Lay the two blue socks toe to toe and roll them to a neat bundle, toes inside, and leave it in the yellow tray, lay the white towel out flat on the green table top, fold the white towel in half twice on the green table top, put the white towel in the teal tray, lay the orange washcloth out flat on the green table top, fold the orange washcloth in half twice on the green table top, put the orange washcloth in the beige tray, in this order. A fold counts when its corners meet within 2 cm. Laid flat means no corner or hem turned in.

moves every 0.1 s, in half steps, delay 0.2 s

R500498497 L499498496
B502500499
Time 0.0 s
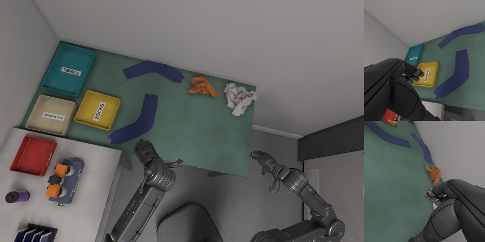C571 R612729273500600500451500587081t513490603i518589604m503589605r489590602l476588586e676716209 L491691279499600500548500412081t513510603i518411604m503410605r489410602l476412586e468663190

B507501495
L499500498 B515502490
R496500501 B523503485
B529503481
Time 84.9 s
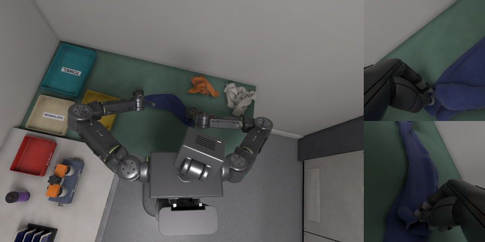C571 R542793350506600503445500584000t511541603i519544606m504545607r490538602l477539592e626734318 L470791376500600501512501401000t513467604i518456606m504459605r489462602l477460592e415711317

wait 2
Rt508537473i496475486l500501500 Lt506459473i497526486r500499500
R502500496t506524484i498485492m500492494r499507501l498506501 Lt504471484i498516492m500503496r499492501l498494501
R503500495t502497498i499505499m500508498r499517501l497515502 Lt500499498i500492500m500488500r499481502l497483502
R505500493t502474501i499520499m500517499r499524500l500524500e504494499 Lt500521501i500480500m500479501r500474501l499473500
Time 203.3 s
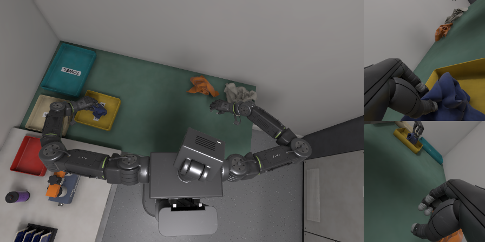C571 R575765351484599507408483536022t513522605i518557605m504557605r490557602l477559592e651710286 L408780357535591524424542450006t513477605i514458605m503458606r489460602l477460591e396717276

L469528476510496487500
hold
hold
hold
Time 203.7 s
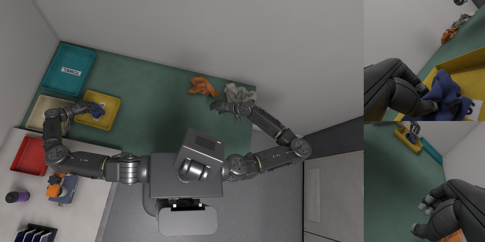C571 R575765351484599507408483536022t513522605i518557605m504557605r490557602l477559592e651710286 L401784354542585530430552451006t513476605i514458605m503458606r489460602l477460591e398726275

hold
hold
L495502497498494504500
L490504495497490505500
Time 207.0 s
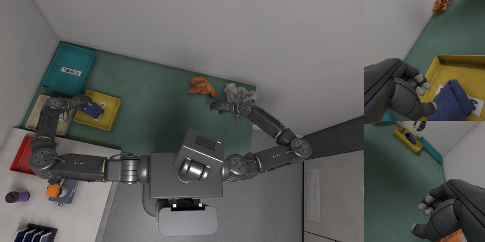C571 R575765351484599507408483536022t513522605i518557605m504557605r490557602l477559592e651710286 L401769353508599508428511432020t513477604i518444605m503445605r489444602l476442591e394704269

L599466526495488504500
L615466530495488504500
L625466535497488503500
L629468537497486503500
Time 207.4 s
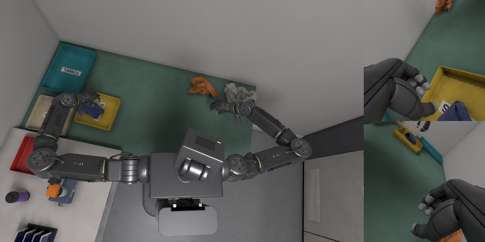C571 R575765351484599507408483536022t513522605i518557605m504557605r490557602l477559592e651710286 L413764357504600504432506427020t513477604i518444605m503445605r489443602l476442591e394702269

L632472534498486504500
L634474533498486504500
L635474531498488504500
L614476526500490503500
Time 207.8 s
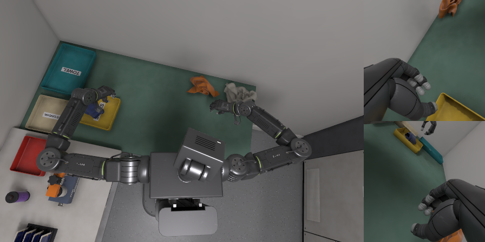C571 R575765351484599507408483536022t513522605i518557605m504557605r490557602l477559592e651710286 L434760362502600502436502423020t513477604i518444605m503445605r489443602l476442591e395716273

L575484517
hold
hold
L503498497500500500500
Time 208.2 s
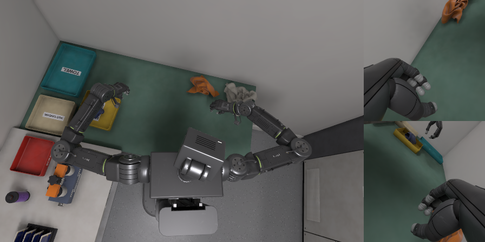C571 R576766351484599507408483536022t513522605i518557605m504557605r490557602l477559592e651710286 L451757366500600501440501420020t513477604i518444605m503445605r489443602l476442591e400729284

hold
hold
hold
B501500496
B504499484
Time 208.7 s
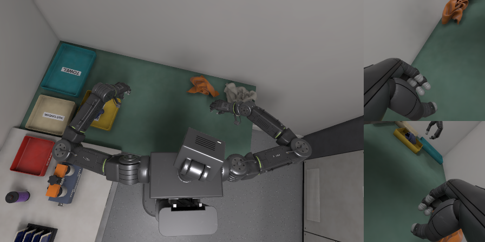C571 R575765351484599507408483536022t513522605i518557605m504557605r490557602l477559592e651710286 L451757366500600501440501420020t513477604i518444605m503445605r489443602l476442591e401730285

B507497468
B509495453
B511494442
B513493435
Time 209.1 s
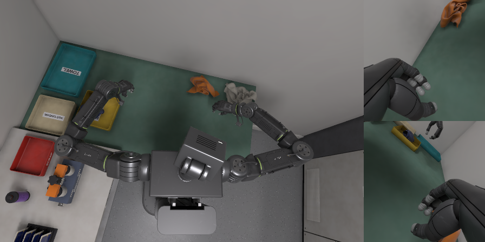C571 R581765350485599507410483540022t513522605i518557605m504557605r490557602l477559592e653710281 L457757371500600501436501423020t513477604i518444605m503445605r489443602l476442591e404730293

B514493433
B513493436
B511494443
B509496455
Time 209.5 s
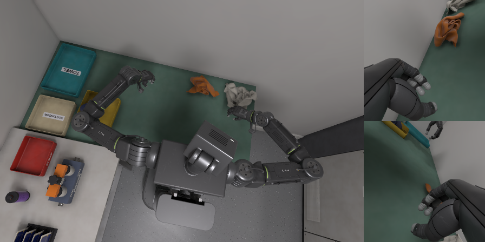C571 R602766343486599510419483557022t513522605i518557605m504557605r490557602l477559592e660710262 L486757387500600501423501436020t513477604i518444605m503445605r489443602l476442591e417730320

B506497470
B502499486
hold
hold
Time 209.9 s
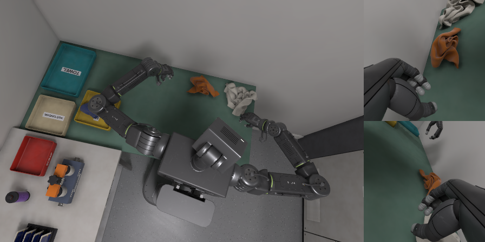C571 R617766335488598512428483567022t513522605i518557605m504557605r490557602l477559592e663710246 L508757395500600501415500448020t513477604i518444605m503445605r489443602l476442591e430730338

hold
hold
hold
hold
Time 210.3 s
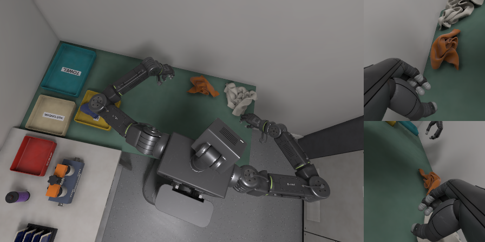C571 R617765334488599512428483568022t513522605i518557605m504557605r490557602l477559592e662710246 L508757395500600501415501448020t513477604i518444605m503445605r489443602l476442591e431730339

hold
R517492504499508498500t500498500i500502500m500502500r500502500l500502500 L532498485t500502500i500498500m500497500r500498500l500498500
R536486508495516497500t500497500i500503500m500503500r500503500l500503500 L569496473t500504500i500497500m500496500r500496500l500496500e533516529
R553482513492522497500 L596496462i500497500m500496500e546514545
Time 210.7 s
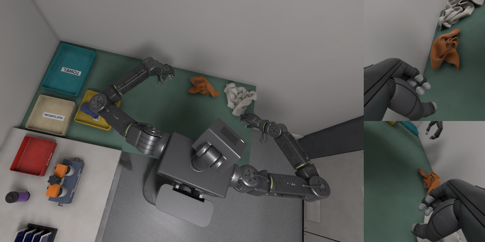C571 R617765334488599512428483568022t513522605i518557605m504557605r490557602l477559592e662710246 L508757395500600501415501448020t513477604i518444605m503445605r489443602l476442591e431730339

R559482513490524495500 L607494456500498500500t500502500e549500550
R559482513490524495500 L608496454e553492555
R559480513492524494500 L607496453e558490555
R559480513490526495500 L606496454e562488557
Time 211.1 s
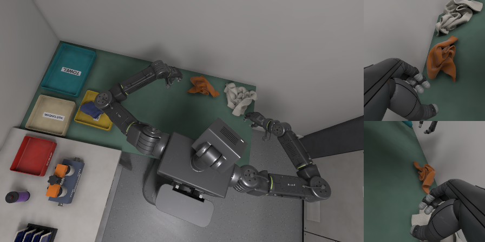C571 R624763336490599509435487575028t513519605i518559605m504560605r490560602l477562592e662709245 L520757390500600500415500448028t512481604i518441605m503440605r489440602l476438591e437732344

R560480514490526495500 L606496454e569480559
R558480516490526495500 L606494454502498499500e573472561
R558480516492524494500 L607494453e579462558
R558480516492524494500 L607494453e586454558
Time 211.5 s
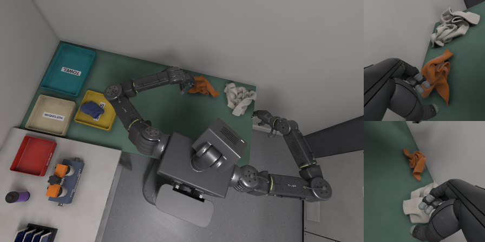C571 R634761338494600505446492584028t513519605i518559605m504560605r490560602l477562592e662708245 L538756383500600500415500447028t512481604i518441605m503440605r489440602l476438591e447730353

R558478516492524494500 L607494453e594450554
R558482516489526494500 L606496454e600452549
R558480516490526495500 L607496456e607454542
R558480516492526494500 L608496457499498498500e611454534
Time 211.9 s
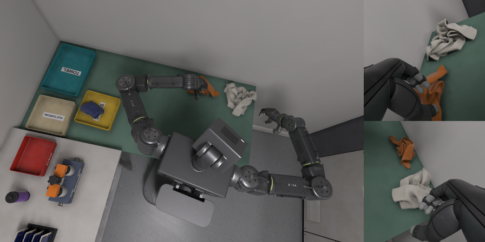C571 R644758341497600501457498590028t513519605i518559605m504560605r490560602l477562592e663707246 L555756376500600501416500446028t512481604i518441605m503440605r489440602l476438591e460724363

R558478516492526494500 L608496457e614460526
R558478516491524492500 L607494456e618456517
R553480515492524494500 L598494455
R537484513493516495500 L571494466e582476503
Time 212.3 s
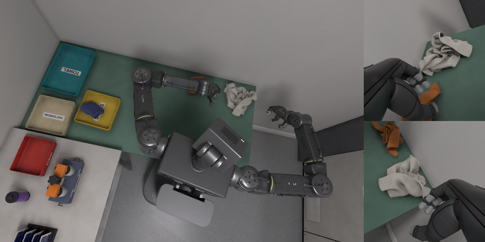C571 R653755343499600496471504596028t513519605i518559605m504560605r490560602l477562592e663707249 L573755369500600500416500446028t512481604i518441605m503440605r489440602l476438591e478716369

R519490507
R504494502499504498500 L513498491502500499500
hold
hold
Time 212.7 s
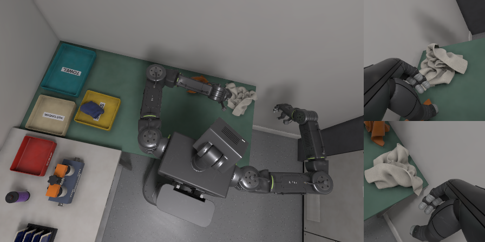C571 R661753345501600491481509598028t513519605i518559605m504560605r490560602l477562592e663706252 L586755364500600500416500446028t512481604i518441605m503440605r489440602l476438591e491712370

R499498498
hold
hold
L496498498
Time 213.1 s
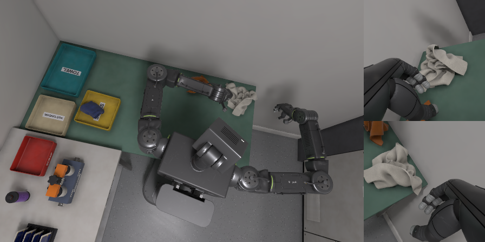C571 R661752345501600491481509598028t513519605i518559605m504560605r490560602l477562592e663706252 L587755363500600501416501446028t512481604i518441605m503440605r489440602l476438591e492712370

R494498500 L493498498
hold
hold
hold
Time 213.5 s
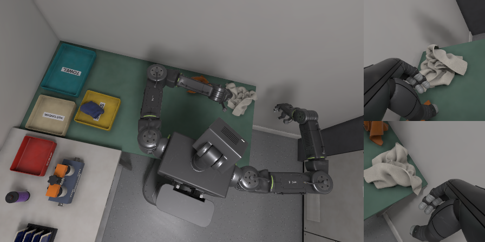C571 R661752345501600491481509598028t513519605i518559605m504560605r490560602l477562592e663706252 L586755363500600501416501446028t512481604i518441605m503440605r489440602l476438591e492712370

hold
R495514531502516499500t500495500i500505500m500505500r500505500l500505500 L503508497503510497500
R494528563503530497500t500490500i500511500m500511500r500511500l500509500 L509518498507520496500
R493542587504542499500t500485500i500515500m500515500r500514500l500514499 L513526500509528495500
R493546593506546498500t500483500i500517500m500517500r500517500l500515497 L517530501510532494500
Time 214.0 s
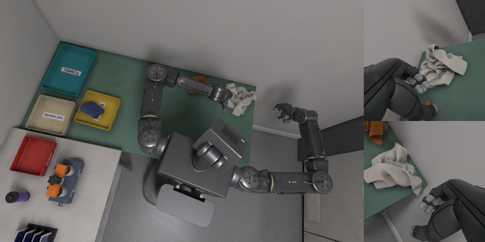C571 R661753346501600491483509598030t513518605i518560605m504561605r490561602l477563592e663706253 L586755363500600501415501447028t512481604i518441605m503440605r489440602l476438591e492712370

R493546590506550498500t500487500 L518528500510534494500
R492542586506550498500l500505498 L517528498511534491500
R493540580507550496500l500502499 L516528497511534491500
R492540573507550496500 L516528497511534491500
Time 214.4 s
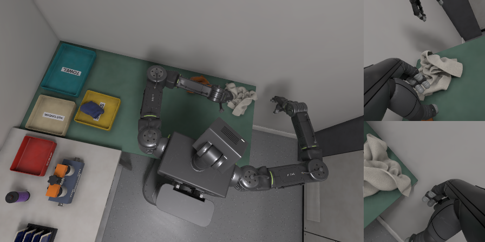C571 R660760360500600492507508599067t512500605i518580606m504580605r490580602l477580590e662708266 L589759363504600506408506461028t512481604i518441605m503440605r489440602l476438591e492715370

R492540567507550496500 L514530498510534494500
R494540561506550498500e473516576 L516530500510534494500
R495540552506550498500 L516530500512534492500
R495540544505550496500 L516530500511532491500
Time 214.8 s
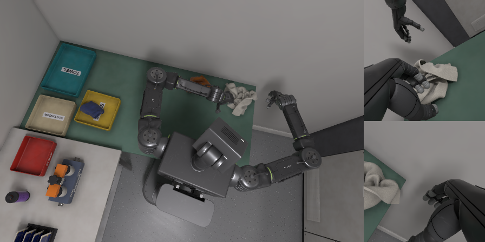C571 R660766373499600495534505594072t512497605i518581606m504581605r490582602l477581589e660711278 L592764363509599510403511480028t512481604i518441605m503440605r489440602l476438591e491717369

R495540534506550495500 L517530498511532491500
R494540526505548496500 L517530498510534494500
R494540518505536496500 L518528500510534494500
R493540514 L518526500510534494500
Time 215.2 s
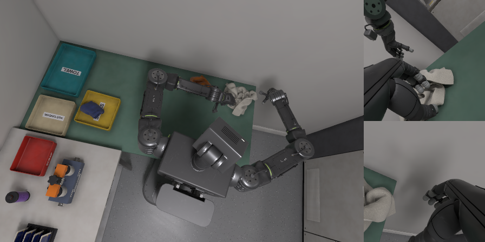C571 R659773380499600498558502582072t512497605i518581606m504581605r490582602l477581589e655714288 L595769363515598514401516499028t512481604i518441605m503440605r489440602l476438591e492719369

R495542510 L517528498510534494500
R495542507 L516528497511534491500e523490502
R495542504e487518516 L516530500512532492500
R497538503 L514526504510530494500
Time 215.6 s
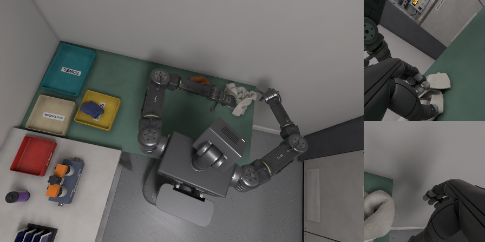C571 R659780383500600499570500572072t512497605i518581606m504581605r490582602l477581589e652718293 L599774363521596516403518519028t512481604i518441605m503440605r489440602l476438591e495719369

R497526503 L510518502506522495500
L504510502505512496500
hold
L497500497502502499500
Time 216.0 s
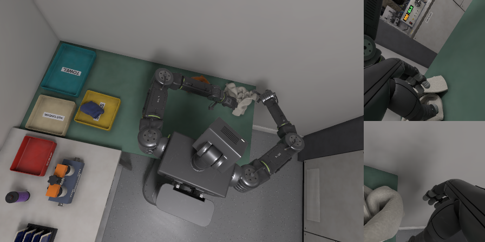C571 R659786384501600499570500571072t512497605i518581606m504581605r490582602l477581589e651721295 L602778364527595517409520536028t512481604i518441605m503440605r489440602l476438591e498718368

L497498497
hold
hold
hold
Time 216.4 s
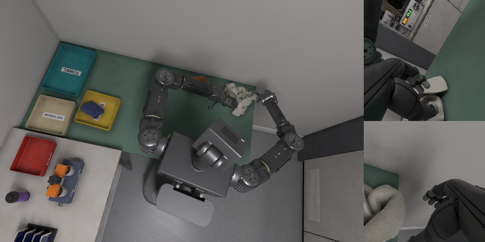C571 R659787384501600499570500571072t512497605i518581606m504581605r490582602l477581589e651721295 L602779364529594517410521538028t512481604i518441605m503440605r489440602l476438591e499718368

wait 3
L496498495
hold
hold
L497498497
hold
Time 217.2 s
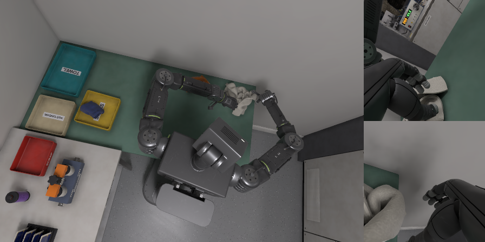C571 R659787384501600499570500571072t512497605i518581606m504581605r490582602l477581589e651721295 L602779363529594517410521538028t512481604i518441605m503440605r489440602l476438591e498718368

hold
R497510497501504502500
R498524494501508502500
R498532494501512502500
R498532494500514500500
R499526496500516500500
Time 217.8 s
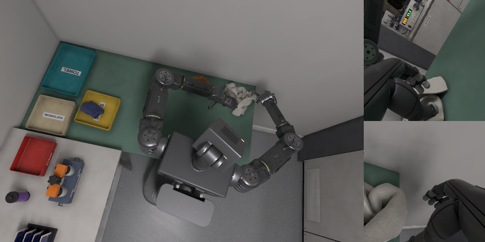C571 R659790384500600500572500570072t512497605i518581606m504581605r490582602l477581589e650722295 L602779363529594517410521538028t512481604i518441605m503440605r489440602l476438591e498718368

R499518498500516500500
R500510503500516500500
R501502507500518500500
R499500514500520500500
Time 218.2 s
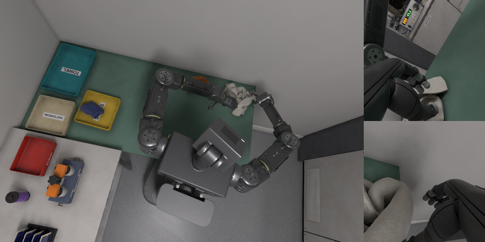C571 R659794384500600500577500563072t512497605i518581606m504581605r490582602l477581589e649725296 L602779363529594517410521538028t512481604i518441605m503440605r489440602l476438591e498718368

R501498523500520500500
R500498531500520500500
R500498534500520500500
R498498525
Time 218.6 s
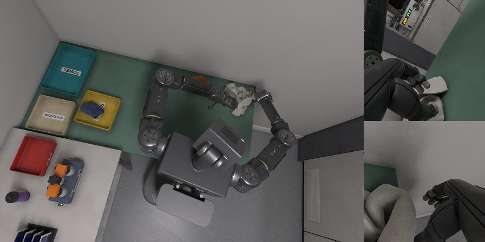C571 R659794386499600500584501555072t512497605i518581606m504581605r490582602l477581589e646726300 L602779363529594517410521538028t512481604i518441605m503440605r489440602l476438591e498718368

hold
R498498504502504499500
hold
hold
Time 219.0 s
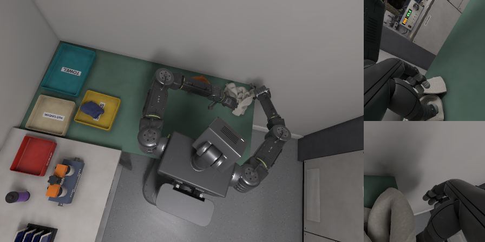C571 R659794390499600500587501549072t512497605i518581606m504581605r490582602l477581589e641727306 L602779364529594517410521538028t512481604i518441605m503440605r489440602l476438591e499718368

hold
R493498495t500502500i500498500m500497500r500498500l500497501
R489498494t500504500i500496500m500495500r500496500l500495502
R487498490m500495500r500495500l499495502
R485498492t500503500i500496500m500495500r500495500l499495501
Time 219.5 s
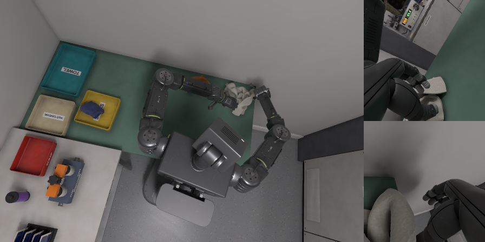C571 R659794391499600500588501548071t513497605i518581606m504581605r490581602l477580590e640727306 L602779364529594517410521538028t512481604i518441605m503440605r489440602l476438591e498718368

R488498492t500503500i500496500m500495500r500495500l500496500
R490500495t500503500i500496500m500495500r500495500l500497500
R493500495t500503500i500496500m500495500r500495500l500497499
Rt500503500i500496500m500495500r500495500l500496500
